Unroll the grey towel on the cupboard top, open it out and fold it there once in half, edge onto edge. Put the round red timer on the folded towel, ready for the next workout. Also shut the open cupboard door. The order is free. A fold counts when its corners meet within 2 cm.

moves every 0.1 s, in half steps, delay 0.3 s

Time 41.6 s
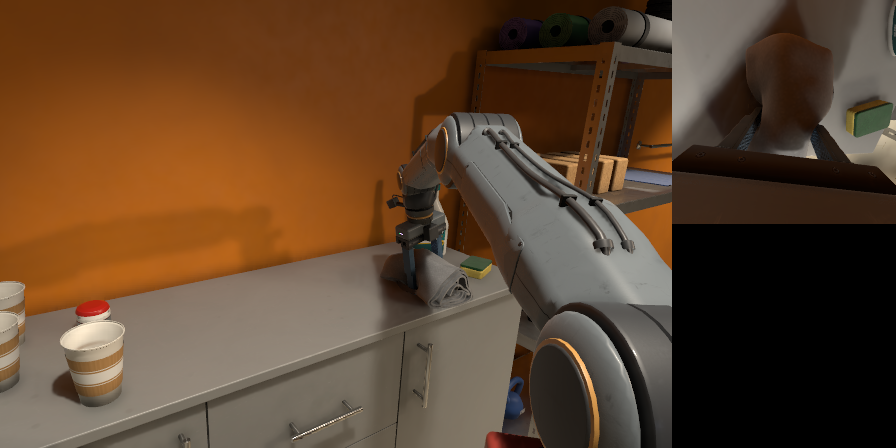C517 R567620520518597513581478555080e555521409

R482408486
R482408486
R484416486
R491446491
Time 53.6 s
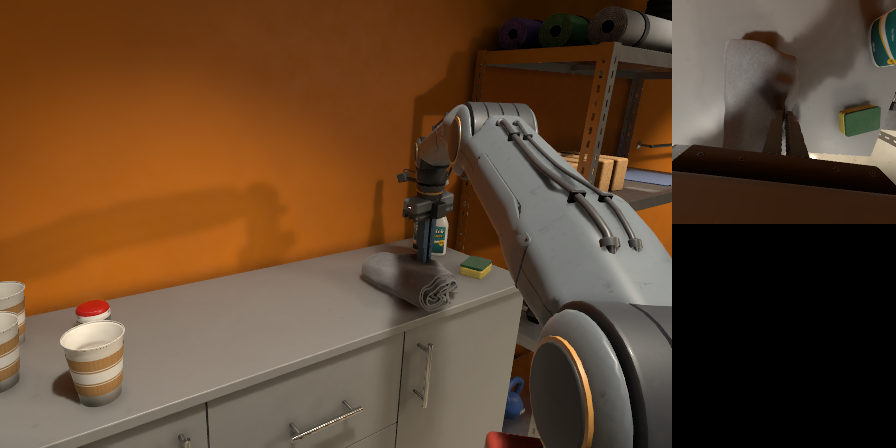C517 R565608521503599513582490556007e559517408

R474532483
R473530481
R471528480
R473526479
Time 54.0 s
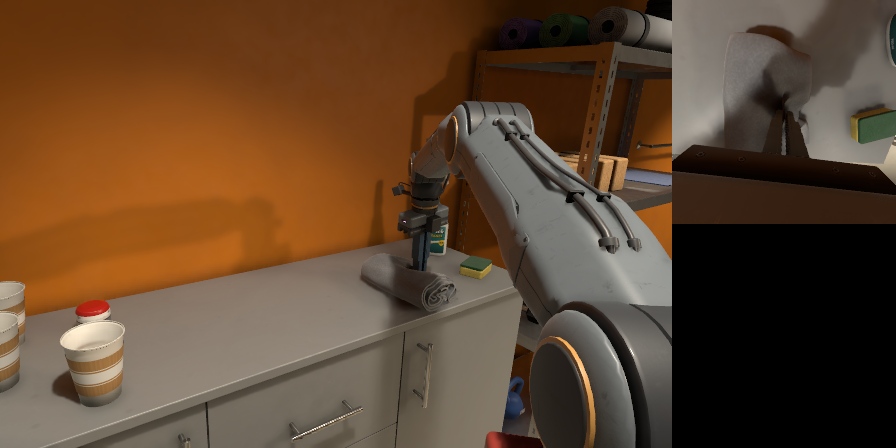C517 R561615519503599513582490556007e558517408

R482520484
hold
hold
hold
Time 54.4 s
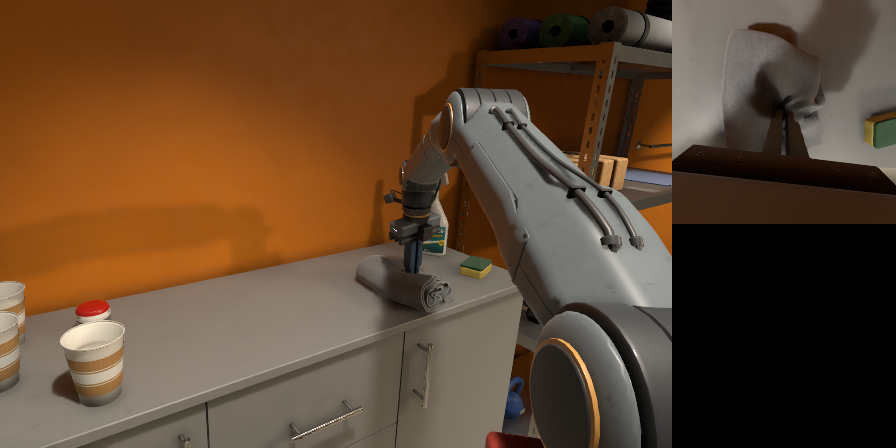C517 R556619516504599514582489556007e555513406

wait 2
R502488500499500492500
R509460505502500486500
R513442508506502481500
R520436511505502479500
R520440513507502479500
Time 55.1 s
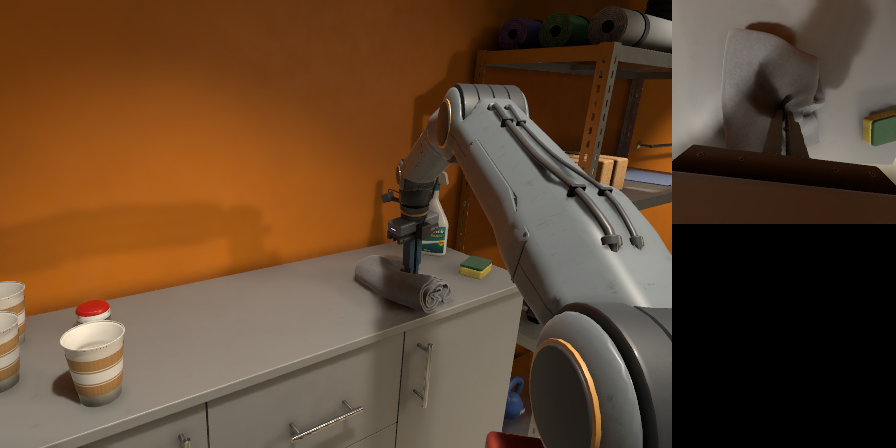C517 R556617516508599515582486556006e554511406

R526446517509502477500
R529452518509502477500
R527458521509502477500
R518474514506502485500
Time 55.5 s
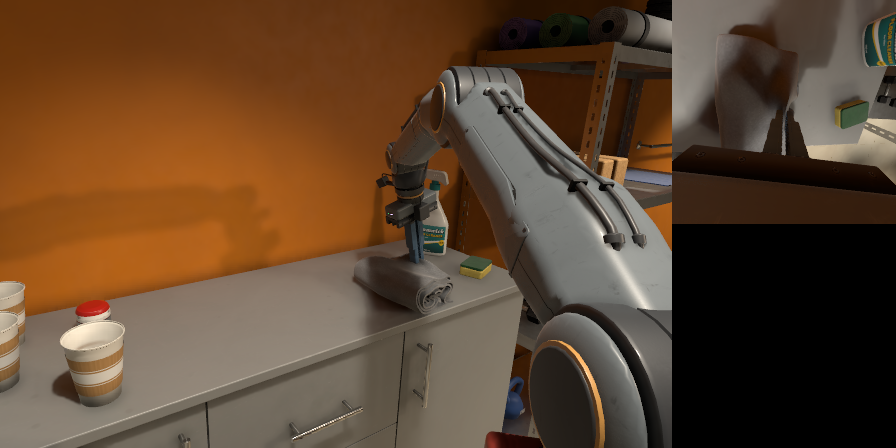C517 R560604518522596519579471554006e551506404

R505492503
R493518493
R480536485
R474546483
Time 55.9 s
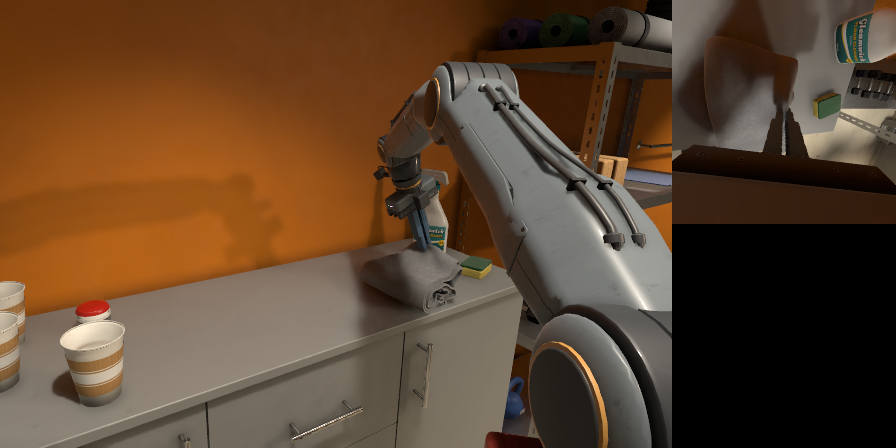C517 R565597522534591524575459551006e549505403

R471546482498500502500
R473544481497500505500
R475540481495500507500
R471538482493500511500
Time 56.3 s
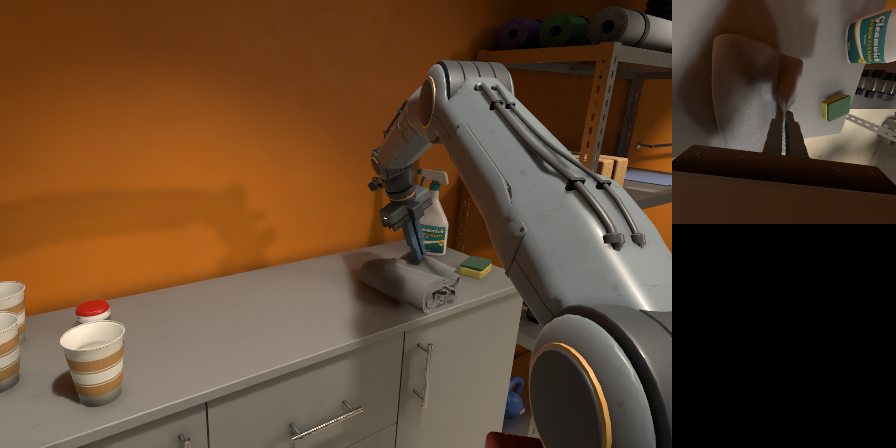C517 R561605519534591523575459551006e547504403

R471538482492500513500
R471538482492500513500
R473540481491498511500
R480534485
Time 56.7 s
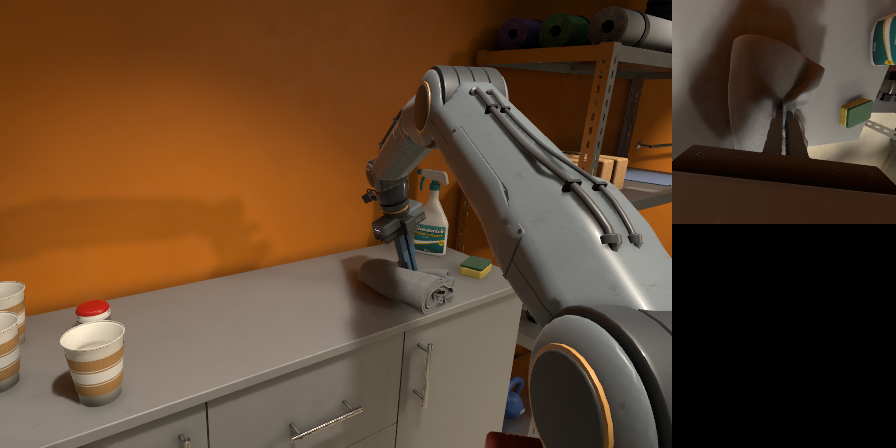C517 R555613515529594520578465552006e546506403

R488526489495500505500
hold
R497524494
hold
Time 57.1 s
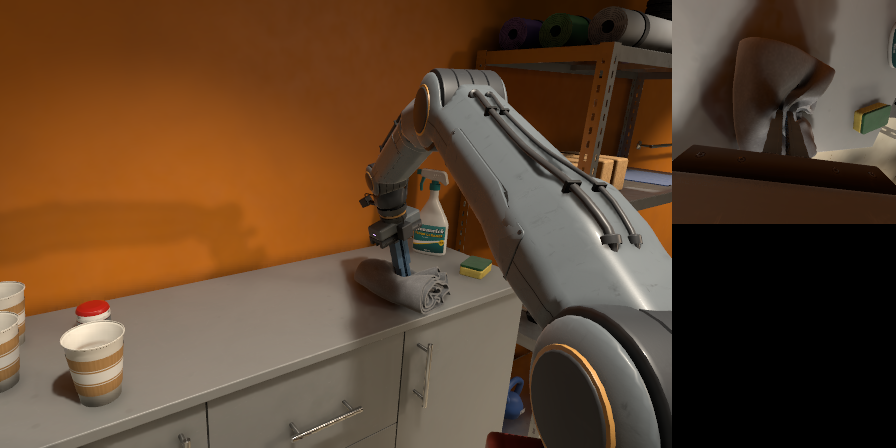C517 R551616513524595517579470554006e545507404

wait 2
R499492494495500505500
R501460496495500507500
R504438499495500507500
R506424503495500507500
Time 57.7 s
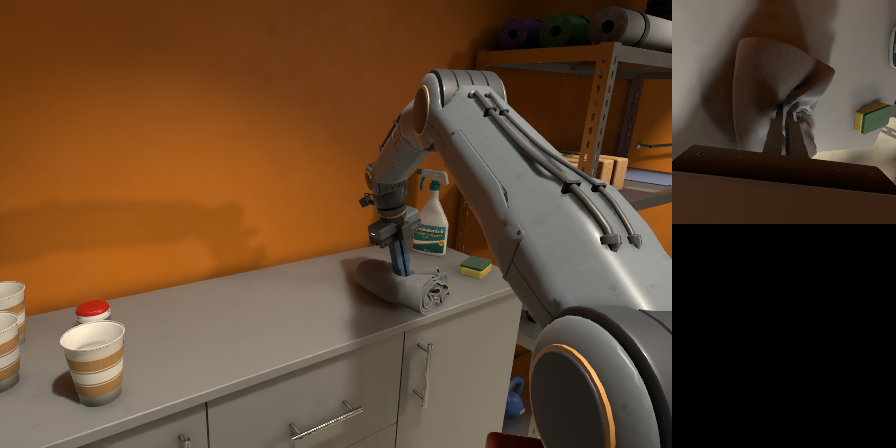C517 R551616512524596517579471554006e545507404

R508420503497500505500
R506420503497500505500
R506420503497500505500
R506428503
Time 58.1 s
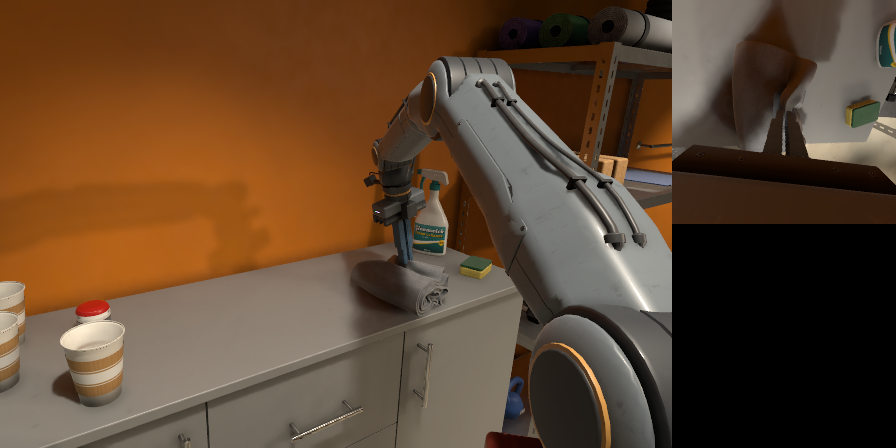C517 R552602513520597514580476555006e547503402

R504454501498500502500
R500484500
hold
hold
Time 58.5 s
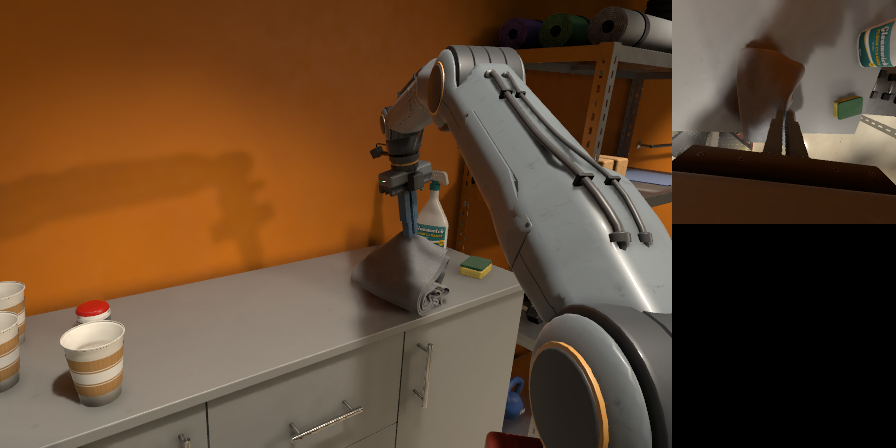C517 R553586513517598512581479555006e549500401

hold
R500500500
hold
hold
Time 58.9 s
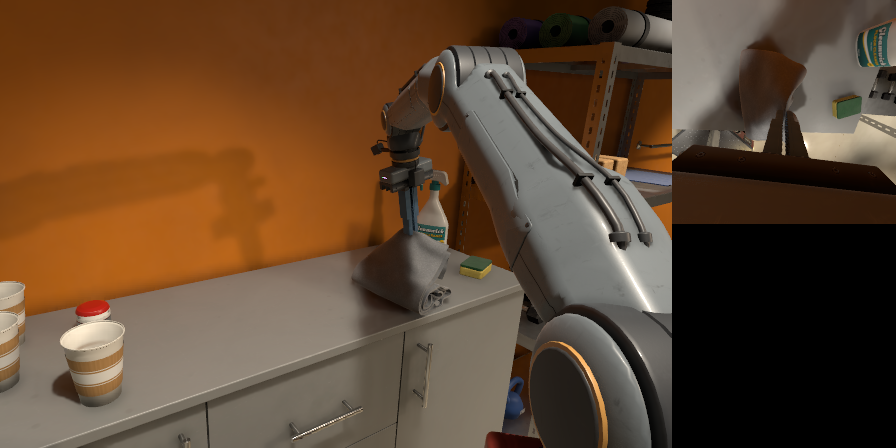C517 R553586513517598512581480555006e549500401

hold
hold
hold
hold
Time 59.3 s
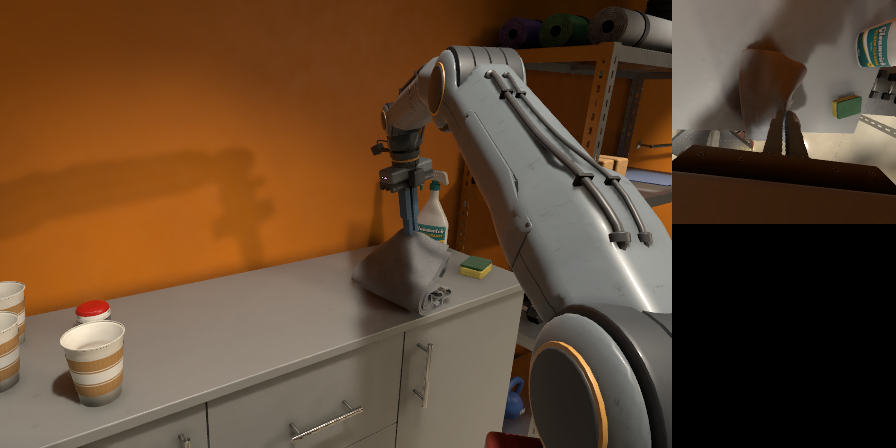C517 R553586514517598512581480555006e549500401

hold
hold
hold
hold
